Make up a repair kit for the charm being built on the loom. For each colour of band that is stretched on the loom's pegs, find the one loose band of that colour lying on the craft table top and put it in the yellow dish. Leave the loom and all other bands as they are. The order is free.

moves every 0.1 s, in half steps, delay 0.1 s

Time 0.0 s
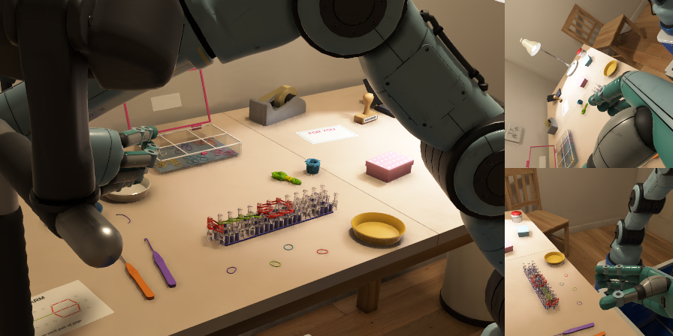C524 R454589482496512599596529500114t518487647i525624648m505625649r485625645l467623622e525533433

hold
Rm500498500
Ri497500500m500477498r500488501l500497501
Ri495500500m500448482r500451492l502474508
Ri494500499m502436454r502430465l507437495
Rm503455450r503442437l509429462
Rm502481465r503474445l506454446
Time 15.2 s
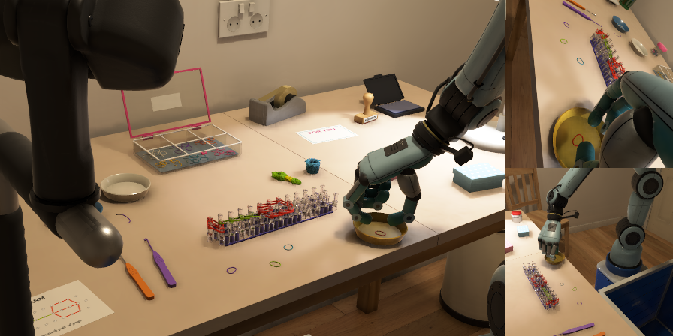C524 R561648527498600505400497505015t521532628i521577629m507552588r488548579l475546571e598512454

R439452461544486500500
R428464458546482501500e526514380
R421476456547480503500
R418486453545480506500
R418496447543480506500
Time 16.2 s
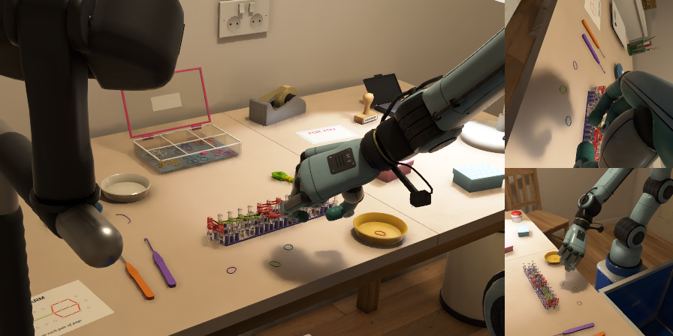C524 R531639510488585551402498479014t521533628i521578629m507552588r488548579l475546571e610517423

R436520466469490494500
R451520475474492495500
R463516479480494497500
R478510488
R488504493
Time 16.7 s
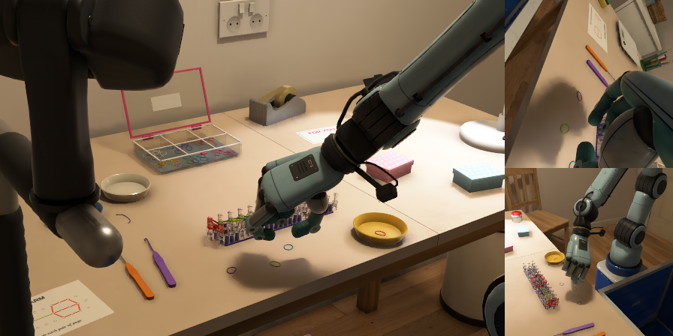C524 R519643502488593534404498472014t521533628i521578629m507552588r488548579l475546571e602512437

hold
hold
hold
hold
R498502501495500497500
R499506502488500495500
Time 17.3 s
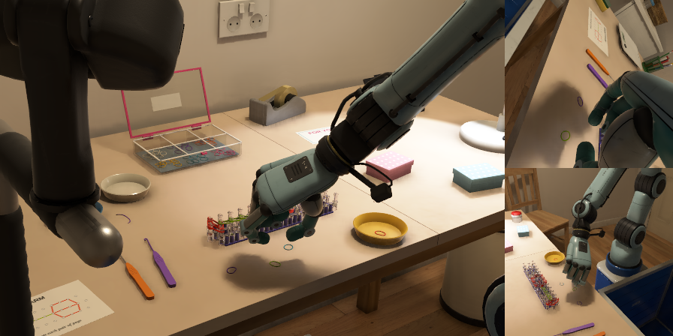C524 R517644501487594531404497471014t521533628i521578629m507552588r488548579l475546571e601512438

R499512502479500493500
R501518502475500493500
R499524502471500492500
R499530502468500490500
R497532503468500490500
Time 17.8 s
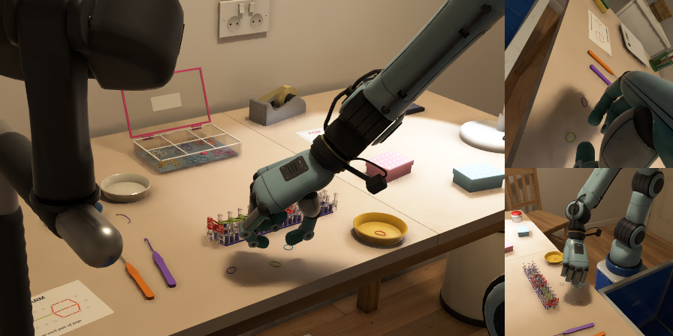C524 R517646501491598519404497471014t521533628i521578629m507552588r488548579l475546571e595511445

R497532503473500491500
R497530503477500492500
R499528502484500494500
R501524502489500497500
R504520499
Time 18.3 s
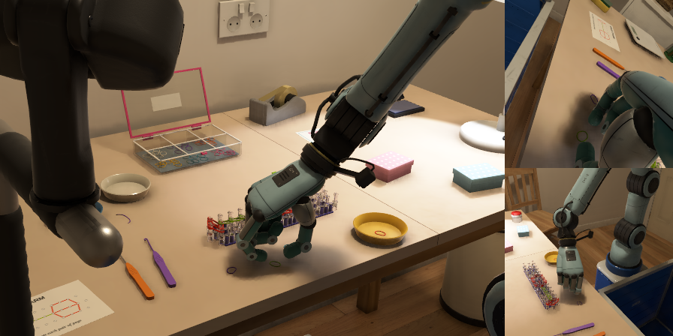C524 R517652501497600501404498472014t521533628i521578629m507552588r488548579l475546571e586512457

R504514499
hold
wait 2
Rt500503500i500497501
Rt500505500i500496501
Ri500496501
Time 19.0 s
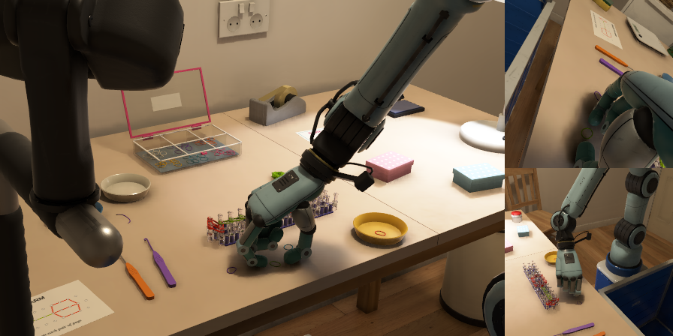C524 R517655501498600498404497472014t521533628i521578629m507552588r488548579l475546571e584513460

Ri500496501
Ri500496501
Rt500501500i500496501
Rt500502500i500496501
Rt500503500i500496501
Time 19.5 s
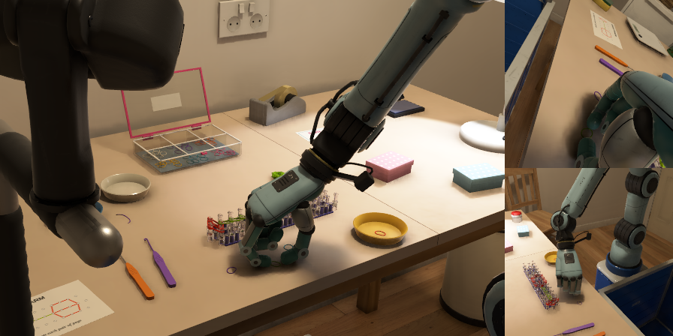C524 R517655501498600498404497472005t521539628i521571629m507552588r488548579l475546571e584513460

Rt500504500i500496501
Rt500504500i500496501
Rt500504500i500496501
Rt500504500i500496500
Rt500504500i501496500
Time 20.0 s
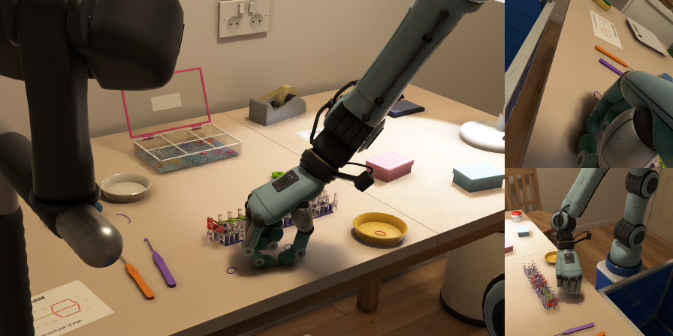C524 R517655501498600498404497472000t521544628i522565629m507552588r488548579l475546571e584513460

Rt500504500i501496500
Rt500504500i500496500
Rt500504500i500496500
R499500498t500504500
R499492498t500500499i500500501
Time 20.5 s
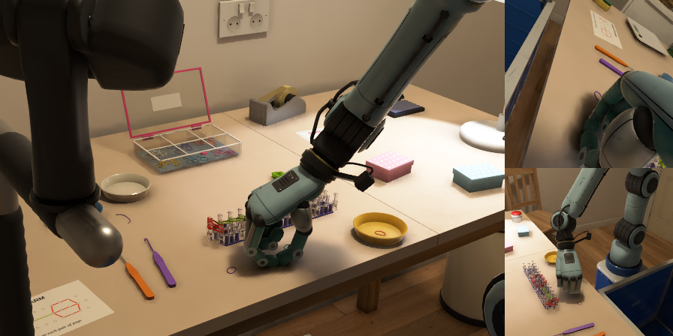C524 R517655501498600498404497472000t520548628i523561629m507552588r488548579l475546571e584513460

R499484498504500501500t501503498i501497499m500500499r500500499l500500499
R499474498509500504500t501506497i501495497m500500496r500500496l501500497
R499466498521500507500
R499458498532500510500m500500496r500500496l501501497
R498456499543500511500m500500496r500500497l501501497
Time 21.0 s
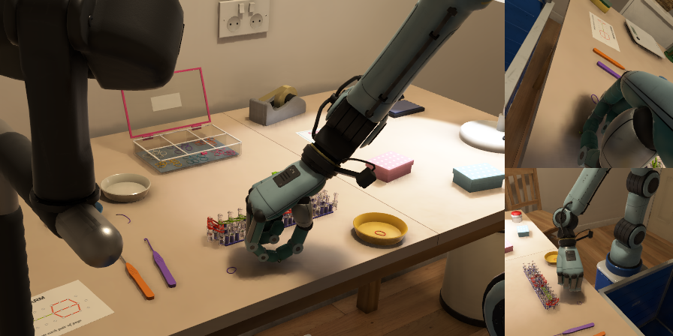C524 R517651501496600503404497472000t520548628i523561630m507552585r488548576l475546568e587512456

R499458496548500513500m500500496r500500497l501501497
R499468498541500511500m500500496r500500497l500500497
R501480498m500500496r500501497l500500497
R502492499514500504500r500501497
Rt501505497m500500497r500501497l500501498
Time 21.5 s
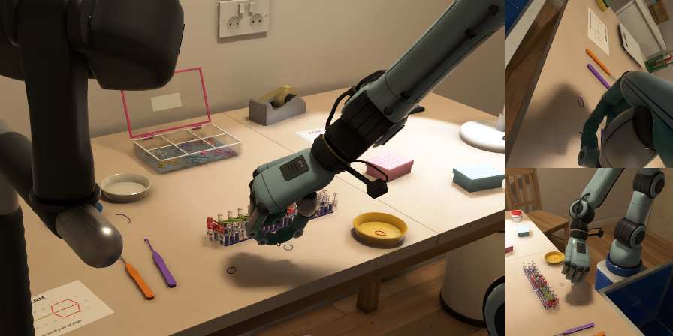C524 R516644502489595529404498471000t520548628i523561630m508552579r489548571l475547564e599511440

R500498500502500501500m500501497
Rr499501498l500501499
R501498502l500501499
R512496505504502501500m500501499r499502499
R524492512511502503500r500502499l500501499
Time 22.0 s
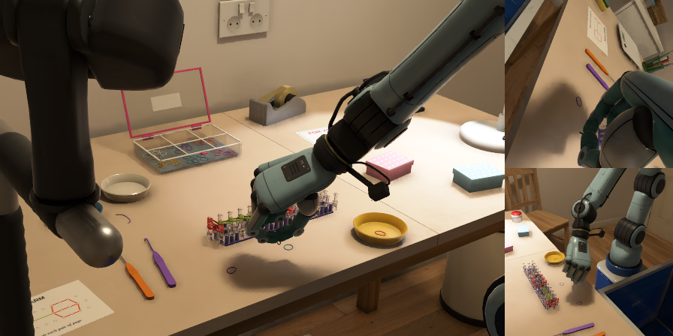C524 R516644502488594531404497471000t520548628i523561630m508553575r488549568l474549561e600512439

R543486521523504506500r500502499e542518444
R560482528529506508500e553528424
R576480540531510508500
R589480549527514507500
R598484557509516502500
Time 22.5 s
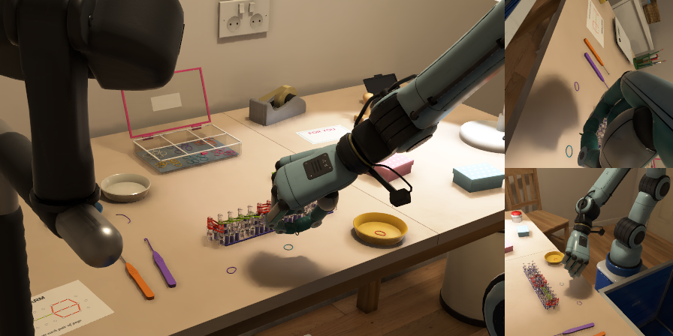C524 R525641507485588544404497474000t520548628i523561630m508554574r488551567l474550560e607515429

R601490562489516497500
R595498562471516492500
R590506559460516491500
R585514557455516490500
R584524553454514490500
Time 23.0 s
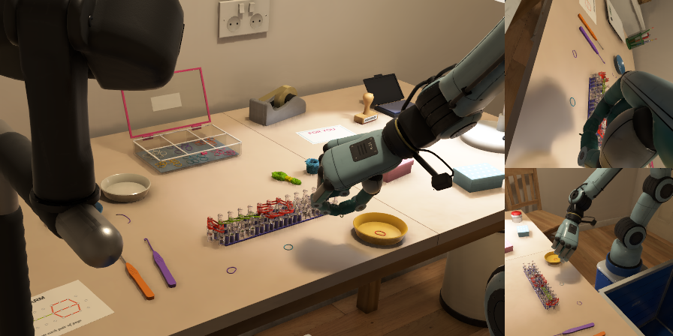C524 R544639518490591540401496484000t520548628i523561630m508554574r488551567l474550560e603513428

R578536546454512492500
R572546540456512492500
R556550530461510495500
R542550521467508495500
R525546514474504497500
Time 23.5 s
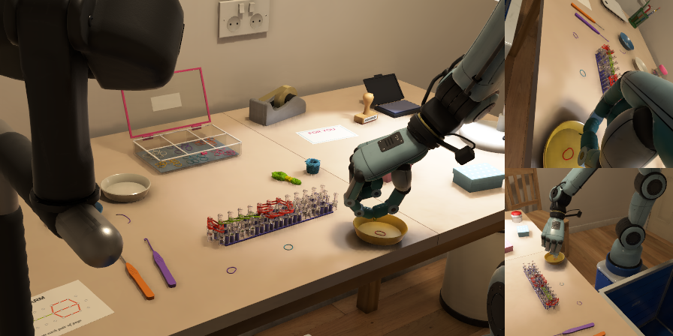C524 R559646526496599512400496493000t520548628i523561630m508554574r488551567l474550560e598511451

R513538509480504497500
R504524505
hold
hold
hold
